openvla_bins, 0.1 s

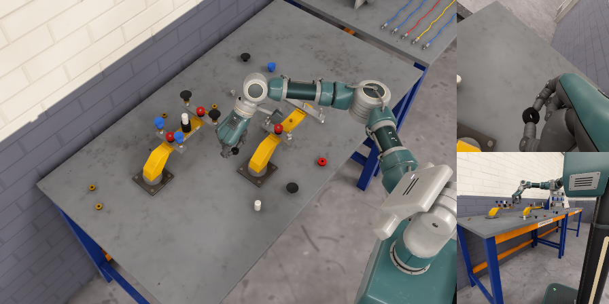R 16 -1 1420, 0 58 82, -69 59 -42, 9, tips 18 30 106, 18 63 108, 7 45 63, -10 42 56, -22 42 51. Base. Camera 2155, -2 -58 -82

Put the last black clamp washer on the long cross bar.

142 114 129 128 126 125 0 128 128 128 128 128 128 128 128 128 128 128 128 128 128 128 128 128 128
